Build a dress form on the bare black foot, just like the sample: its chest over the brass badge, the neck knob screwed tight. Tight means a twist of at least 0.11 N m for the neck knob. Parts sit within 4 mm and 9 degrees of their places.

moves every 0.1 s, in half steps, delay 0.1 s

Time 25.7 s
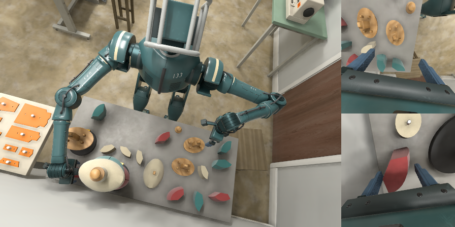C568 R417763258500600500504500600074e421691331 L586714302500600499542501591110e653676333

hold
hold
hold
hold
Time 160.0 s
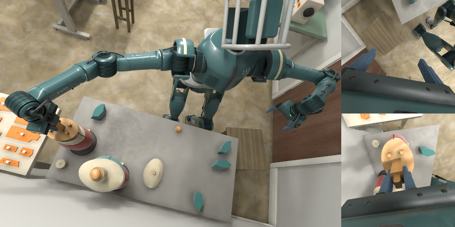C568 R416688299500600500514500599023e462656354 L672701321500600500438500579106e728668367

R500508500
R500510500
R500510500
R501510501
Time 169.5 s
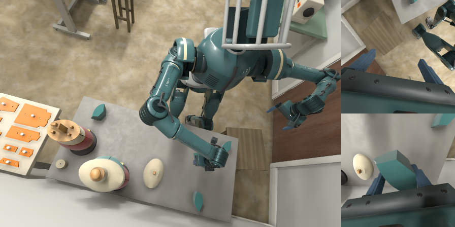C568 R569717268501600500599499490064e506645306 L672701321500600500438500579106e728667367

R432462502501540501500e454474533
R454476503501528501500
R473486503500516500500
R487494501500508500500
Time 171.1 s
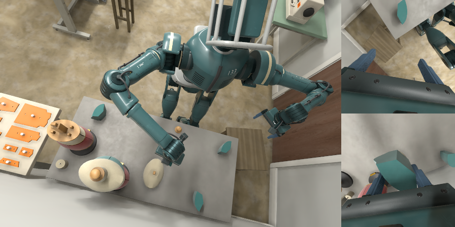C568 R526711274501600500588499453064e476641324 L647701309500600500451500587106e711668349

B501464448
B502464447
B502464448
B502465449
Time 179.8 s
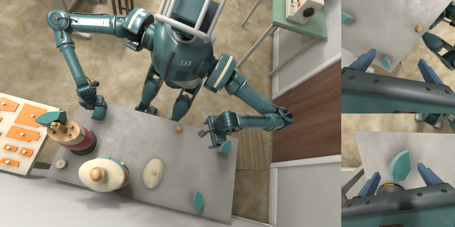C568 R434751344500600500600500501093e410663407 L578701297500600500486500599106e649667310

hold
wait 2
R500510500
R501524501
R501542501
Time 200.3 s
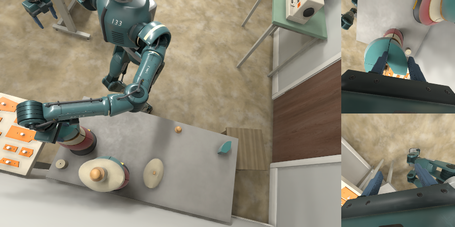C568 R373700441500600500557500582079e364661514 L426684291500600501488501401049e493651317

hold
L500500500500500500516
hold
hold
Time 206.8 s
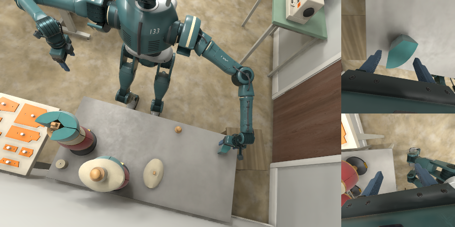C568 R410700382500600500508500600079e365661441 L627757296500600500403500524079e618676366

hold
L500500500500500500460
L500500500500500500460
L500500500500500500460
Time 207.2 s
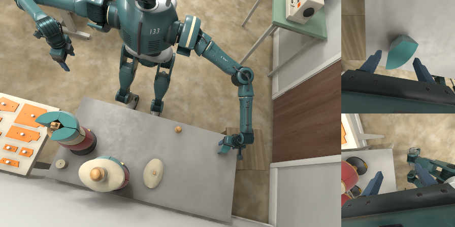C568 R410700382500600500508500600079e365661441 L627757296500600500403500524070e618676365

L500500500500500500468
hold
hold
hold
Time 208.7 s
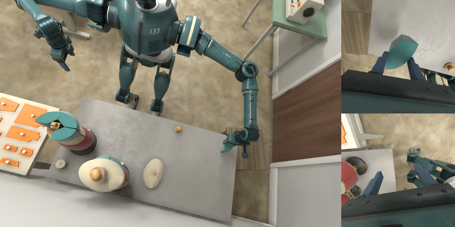C568 R410700382500600500508500600079e365661441 L622739296501600500401501513049e622670370

L396430512501434501500
L392438514501430501500e496486490
L386440511501428501500e489486475
L383442508501428501500e481488463
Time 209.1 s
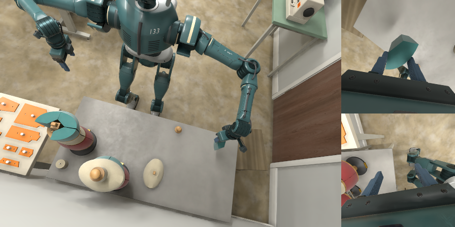C568 R410700382500600500508500600079e365661441 L601723299501600500406501466049e622667371

L389446508501432501500e474490462
L400452508501438501500e473490460
L419462508500448500500e474490465
L436470506500458500500e478488472
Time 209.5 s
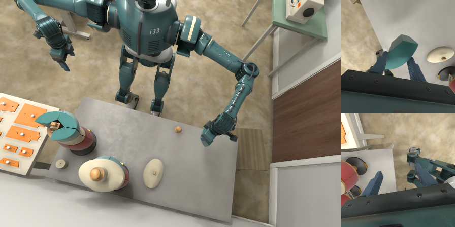C568 R410700382500600500508500600079e365661441 L575710300500600501438501422049e616664362

L457480503501472501500
L473488503501484501500
L489496502500492500500
hold
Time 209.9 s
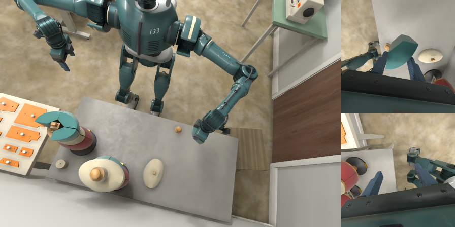C568 R410700382500600500508500600079e365661441 L567707301500600501453501412049e614663359

L500500500
hold
B500499499
B502496492
B504490480
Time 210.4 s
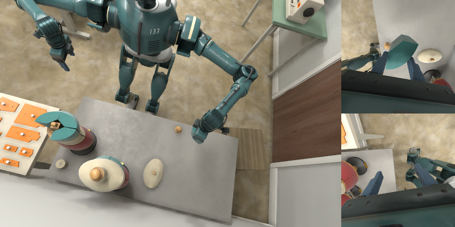C568 R409700383500600500509500600079e365661442 L565707301500600501453501412049e612663358

B507484465
B510477452
B512472441
B513468433
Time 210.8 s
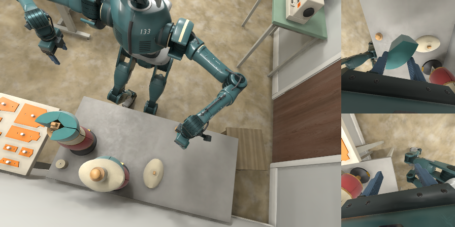C568 R393700394500600500523500597079e357661459 L536707292500600501441501419049e591663342

B514466429
B514465427
B514466429
B513468435
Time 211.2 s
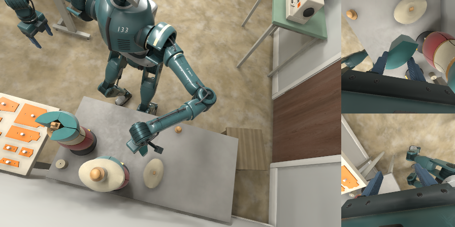C568 R370700417500600500543500590079e350661488 L488707286501600501425501434049e553663322

B512472442
B509478453
B507484465
B504490479
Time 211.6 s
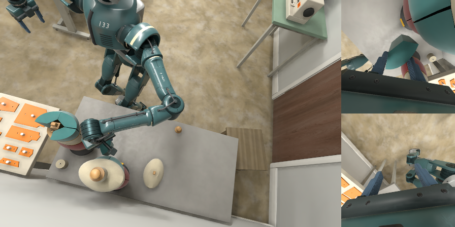C568 R358700435500600499556500583079e349661508 L456706288501600501416501446049e524663314

hold
hold
hold
hold
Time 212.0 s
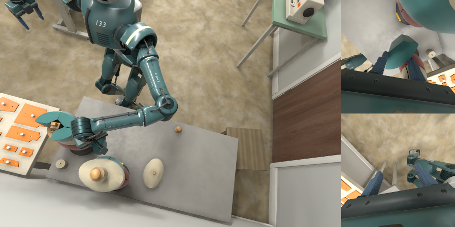C568 R358700437500600500557500582079e349661510 L453707288501600501415501447049e522663314

hold
hold
hold
L493486495500498500500
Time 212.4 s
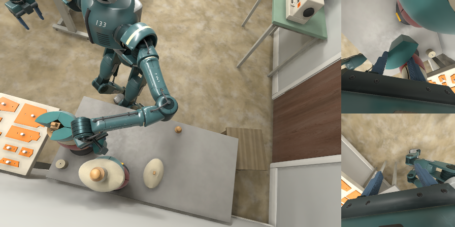C568 R358700437500600500557500582079e349661510 L453707288501600501415501447049e522663314

L482470489500496500500
L468446483500492500500
L458426474500488500500
L450408465500484500500
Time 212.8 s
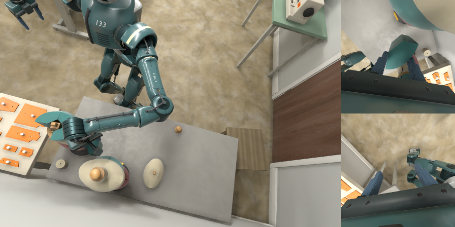C568 R358700437500600500557500582079e349661510 L447696284500600501419501442049e514660312

L446402460500480500500e417448494
L441400458499478499500e412426506
L438400461497476500500e404418516
L429410478497472500500e397430525
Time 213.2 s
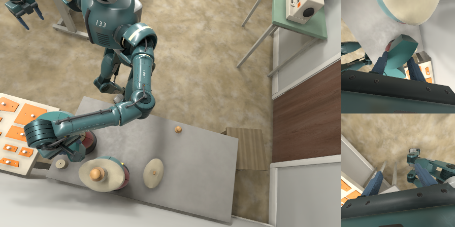C568 R358700437500600500557500582079e349661510 L436677276501600502428502431048e499650311

L419424497497468500500
L411446523497464500500
L410468546499462501500
L411494553500464500500
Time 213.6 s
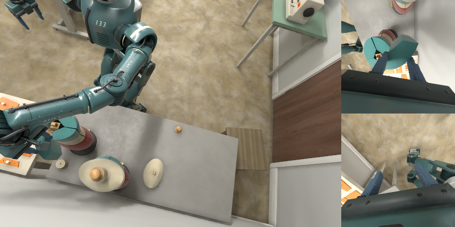C568 R358700437500600500557500582079e349661510 L416661279500600501450501413048e472637319

L414516550500464500500
L421538541500464500500
L437552532500466500500
L468560521499472501500e503524489
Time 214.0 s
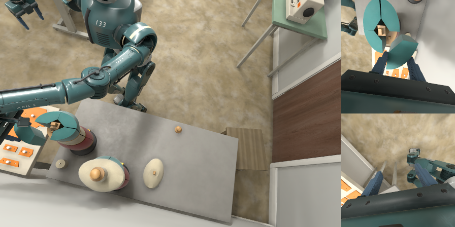C568 R358700437500600500557500582079e349661510 L399668289500600501475501403048e460640323

L495560515499478501500e531522475
L516548515501486501500
L526534517501492501500
L526524517
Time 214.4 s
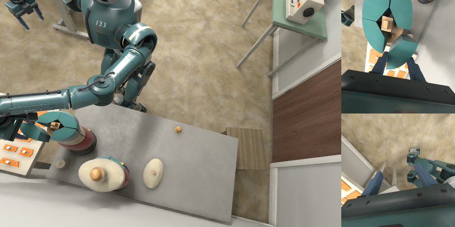C568 R358700437500600500557500582079e349662510 L401679292500600500487500401048e469644318

L518516514
L509508508
hold
hold
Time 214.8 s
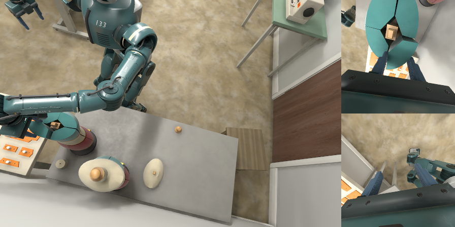C568 R358700437500600500557500582079e349662510 L403681294499600501487500401048e473645316

hold
L501502501501502499500
L504506502502504496500
L504510502502506496500
L501510501
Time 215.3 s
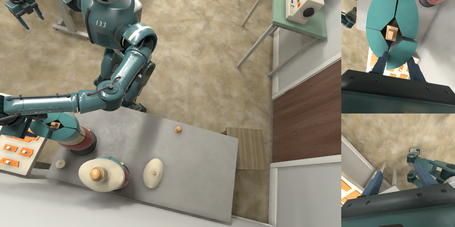C568 R358700437500600500557500582079e349662510 L404682294501600502485502401048e472646316

L501510501
L500510500
L500510500
L500510500
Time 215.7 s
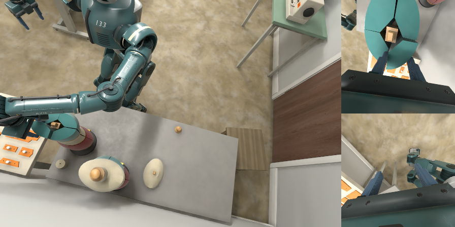C568 R358700437500600500557500582079e349661510 L404684295502600502484502401048e473647315

L500508500
hold
L500502500500500500517
L500500500
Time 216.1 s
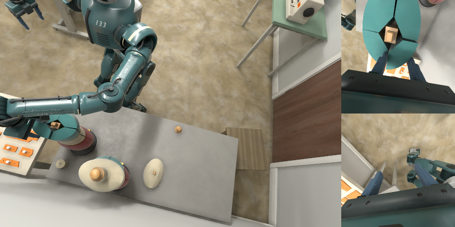C568 R358700437500600500557500582079e349661510 L404686295502600502484502401048e473648315

hold
hold
hold
hold
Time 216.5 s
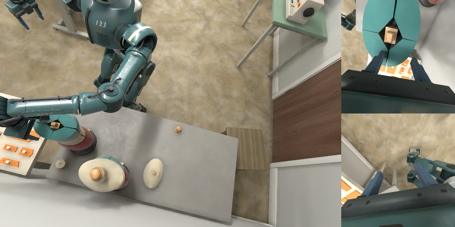C568 R358700437500600500557500582079e349661510 L404686295502600502484502401065e473648315

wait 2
L501488499
L504476499500500500481
L508464500
L518462500e515478502
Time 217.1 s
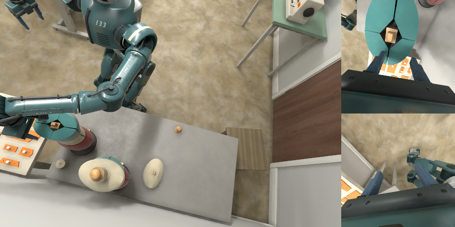C568 R358700437500600500557500582079e349661510 L404682294502600502484502401057e473646315

L547462501499502501500e550466496
L576470502499504501500e581462492
L603488499500504500500e605482489
L616510495501506499500e618508488
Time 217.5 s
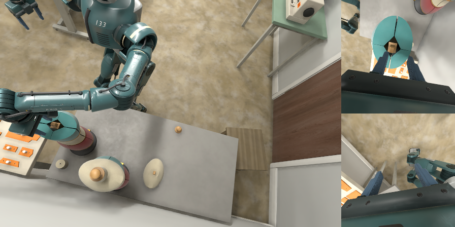C568 R358700437500600500557500582079e349661510 L417675295501600501482501402046e483640315

L619530493503506500500e621528491
L618542491500506500500e619540498
L617550490500504500500e610544506
L615556488501504499500e605546516
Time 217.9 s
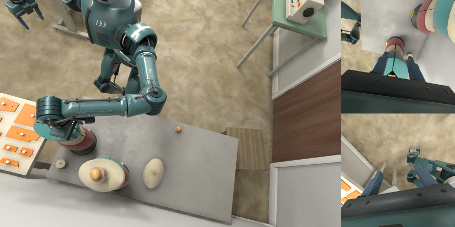C568 R358700437500600500557500582079e349661510 L446683293500600501478501403046e515647314

L613560488501504499500e599546524
L610562488501504499500
L607566482500506500500
L602568476
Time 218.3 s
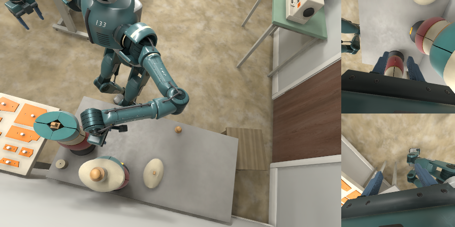C568 R358700437500600500557500582079e349661510 L467695291500600501475501403046e531655319

L598570469500504500500
L596570463499504499500
L596568460499504499500
L595568456500504500500
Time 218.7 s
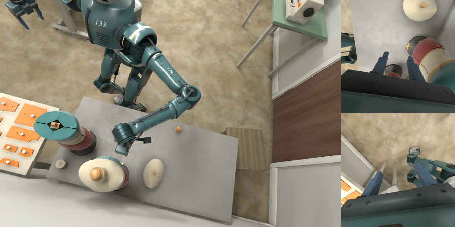C568 R358700437500600500557500582079e349661510 L491712283500600501471501404046e548666330

L593568451
L585568448
L577574439
L565578431499498499500
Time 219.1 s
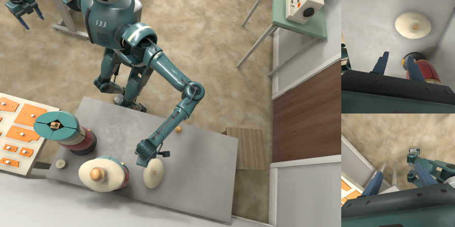C568 R358700437500600500557500582079e349661510 L508726273500600501470501405046e552667334

L546584432499496499500
L530588438497494500500
L520584453499494501500
L510570472
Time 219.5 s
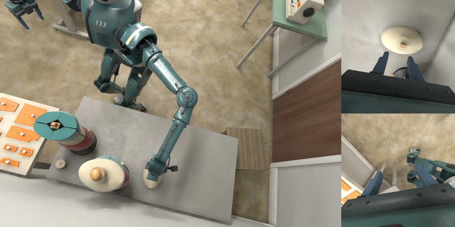C568 R358700437500600500557500582079e349661510 L519746259500600501474501404046e543668326

L504550486
L499530493
L497514497
hold
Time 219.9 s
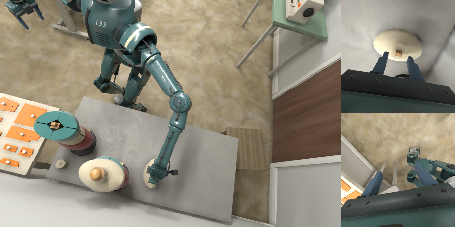C568 R358700437500600500557500582079e349661510 L519754257500600501474501403046e539669323

L500500500499498499500
hold
L500500500500500500500
hold
hold
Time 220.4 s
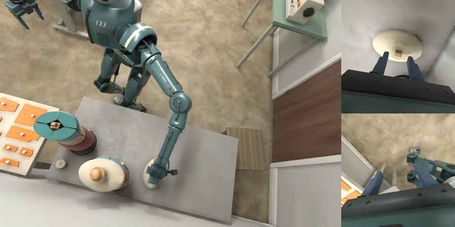C568 R358700437500600500557500582079e349661510 L519754257500600501475501403046e539669323

L500510500e495496494
L500522500
L499530499
L500534500
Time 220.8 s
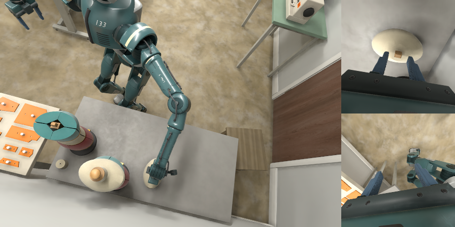C568 R358700437500600500557500582079e349661510 L519758257500600501475501403046e537670321

L500524500
L501514499
L500506500
hold
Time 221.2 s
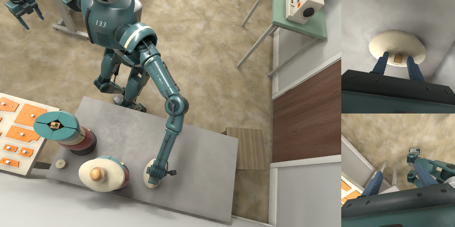C568 R358700437500600500557500582079e349661510 L519762257500600501474501403046e535671320

L500500500500500500460
L500500500500500500460
L500500500500500500460
L500500500500500500464
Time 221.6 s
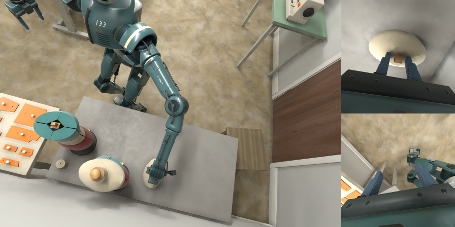C568 R358700437500600500557500582079e349661510 L519762257500600501474501403032e535671320

hold
hold
hold
hold
L500486500
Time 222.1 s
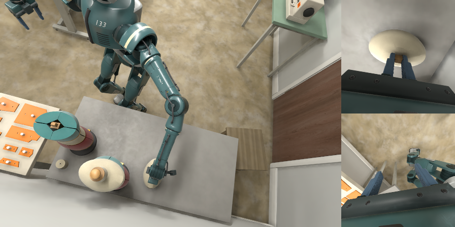C568 R358700437500600500557500582079e349661510 L519762257500600501474501403017e535671321

L499470501
L497456505500502500500
L494444511500506500500
L484426525500512500500
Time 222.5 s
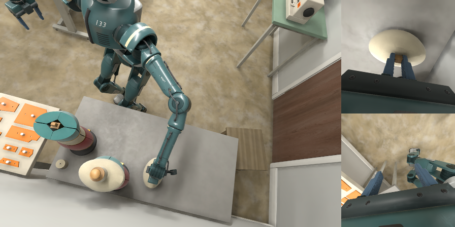C568 R358700437500600500557500582079e349661510 L519755258500600501473501404017e538669322

L474410540500520500500
L460404552500526500500
L450404558501530501500
L443408559503532500500
